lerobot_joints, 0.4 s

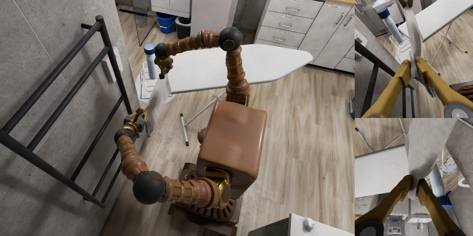R joints 167 7 8 103 -34 -63 -67, 449 -305 1144, 12 -36 -93, 99 0 12, 5. L joints 145 23 34 108 44 -37 67, 449 -11 1140, 5 -90 -43, -100 -2 -7, 5. Torso joints 369. Camera 103 487 2017, 18 -50 -85, -94 -33 0
{"right_j1.pos": 166.7, "right_j2.pos": 7.2, "right_j3.pos": 7.8, "right_j4.pos": 102.7, "right_j5.pos": -34.5, "right_j6.pos": -63.4, "right_j7.pos": -67.5, "right_grip.pos": 5, "left_j1.pos": 145.0, "left_j2.pos": 23.3, "left_j3.pos": 33.8, "left_j4.pos": 107.6, "left_j5.pos": 44.3, "left_j6.pos": -36.5, "left_j7.pos": 66.7, "left_grip.pos": 5, "t1.pos": 369.5}

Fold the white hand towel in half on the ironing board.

{"right_j1.pos": 170.4, "right_j2.pos": 16.1, "right_j3.pos": -3.1, "right_j4.pos": 100.7, "right_j5.pos": -41.8, "right_j6.pos": -66.9, "right_j7.pos": -79.3, "right_grip.pos": 7, "left_j1.pos": 134.5, "left_j2.pos": 16.0, "left_j3.pos": 50.8, "left_j4.pos": 105.2, "left_j5.pos": 58.0, "left_j6.pos": -24.9, "left_j7.pos": 63.8, "left_grip.pos": 6, "t1.pos": 369.5}
